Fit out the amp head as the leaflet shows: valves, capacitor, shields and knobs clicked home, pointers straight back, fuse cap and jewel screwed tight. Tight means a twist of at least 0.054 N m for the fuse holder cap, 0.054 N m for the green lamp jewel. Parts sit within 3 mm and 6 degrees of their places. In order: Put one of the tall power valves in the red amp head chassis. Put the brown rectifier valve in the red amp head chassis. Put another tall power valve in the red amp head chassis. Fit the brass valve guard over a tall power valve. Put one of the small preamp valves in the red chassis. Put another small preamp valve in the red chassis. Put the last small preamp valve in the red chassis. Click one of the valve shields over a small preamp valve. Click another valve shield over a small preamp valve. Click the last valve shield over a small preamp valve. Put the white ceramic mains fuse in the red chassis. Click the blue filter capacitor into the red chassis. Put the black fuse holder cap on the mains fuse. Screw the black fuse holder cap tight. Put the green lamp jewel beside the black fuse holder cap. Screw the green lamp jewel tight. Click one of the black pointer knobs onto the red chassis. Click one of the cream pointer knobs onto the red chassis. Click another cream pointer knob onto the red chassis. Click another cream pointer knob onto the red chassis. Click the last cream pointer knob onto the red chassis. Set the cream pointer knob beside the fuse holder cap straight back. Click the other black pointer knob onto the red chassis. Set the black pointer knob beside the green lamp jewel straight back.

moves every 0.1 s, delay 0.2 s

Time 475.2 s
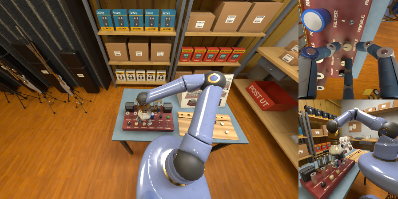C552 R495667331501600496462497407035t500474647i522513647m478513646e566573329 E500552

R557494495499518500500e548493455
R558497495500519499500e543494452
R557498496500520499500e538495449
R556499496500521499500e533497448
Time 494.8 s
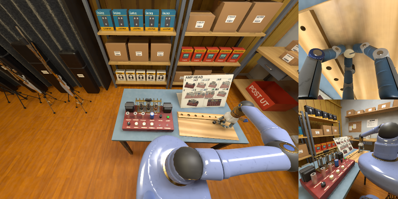C552 R650693337500600500423500436018t500485646i516510646m484509646e621604265 E500552

R497474500500507500500
R490462498500514500500
R481457499500521501500
R470459498500526501500e492467490
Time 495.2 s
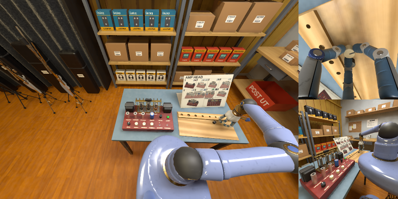C552 R649686337500600501419501441018t500485646i516509646m484509646e621601264 E500552

R460465498500530501500e490468489
R452474497500533501500e489468491
R447481497500535501500e487468495
R445488497499537501500e486469499
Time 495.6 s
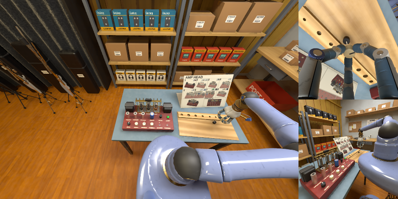C552 R635669336501600501403501478018t500485646i516509646m484509646e617587260 E500552

R444493497499539501500e485471503
R445497498500539502500
R446499497500539502500
R446500497500539501500e482473513
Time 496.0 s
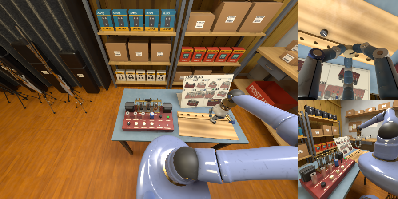C552 R612665334502600500405501532018t500485646i516509646m484509646e611573259 E500552

R447500498500539501500
R447500498501540501500
R446500497501540501500
R447500497500539502500e473476521
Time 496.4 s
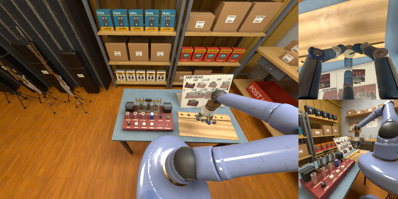C552 R590665333501600500438501578018t500485646i516509646m484509646e602561264 E500552

R446500497500539502500e471478522
R445500497500539501500e466478524
R444500497501538501500e462479524
R443500498501537501500e461482524
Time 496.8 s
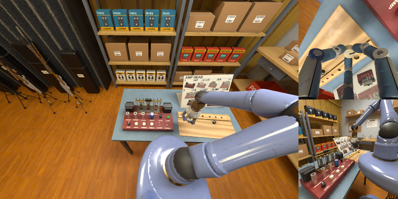C552 R567665332501600500491500600018t500485646i516509646m484509646e589549274 E500552

R443501497500535502500
R443503497500534502500
R444505498501532501500
R447508498501528501500
